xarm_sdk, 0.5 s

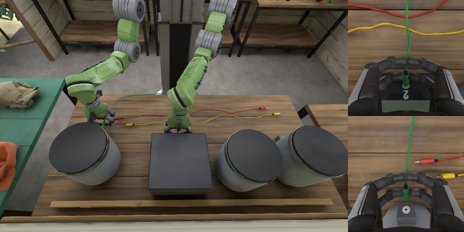R 539 -385 37, -1 0 -100, -1 100 0, 0, tips 18 -7 131, 18 5 131, -18 12 129, -18 -12 129. L 597 -39 42, 0 0 -100, 4 100 0, 0, tips 18 7 130, 18 -5 131, -18 -12 130, -18 12 129. Base. Camera 943 -81 709, -55 3 -84, 2 100 2
right.set_servo_cartesian([538.7, -384.9, 36.5, 179.7, -0.4, -179.2])
right.set_gripper_position(0)
right.move_thumb(18.2, -6.7, 131.2)
right.move_index(18.4, 5.2, 130.9)
right.move_middle(-18.4, 11.7, 129.3)
right.move_ring(-18.4, -12.1, 129.4)
left.set_servo_cartesian([597.2, -39.0, 42.5, 179.9, -0.3, 177.8])
left.set_gripper_position(0)
left.move_thumb(18.3, 6.9, 130.4)
left.move_index(18.4, -5.5, 130.9)
left.move_middle(-18.4, -11.8, 129.5)
left.move_ring(-18.4, 12.0, 129.3)
base.move(0.0, 0.0, 0.0)

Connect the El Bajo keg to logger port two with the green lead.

right.set_servo_cartesian([552.2, -386.7, 41.1, 179.7, -0.5, -178.7])
right.move_thumb(18.5, 11.4, 116.2)
right.move_index(18.4, -21.4, 107.2)
right.move_middle(-18.4, -13.3, 111.2)
right.move_ring(-18.4, 13.9, 111.2)
left.set_servo_cartesian([597.7, -39.1, 43.2, 179.9, -0.1, 177.8])
left.move_thumb(18.3, -10.3, 116.3)
left.move_index(18.4, 21.5, 108.7)
left.move_middle(-18.4, 12.8, 111.7)
left.move_ring(-18.4, -12.6, 112.2)
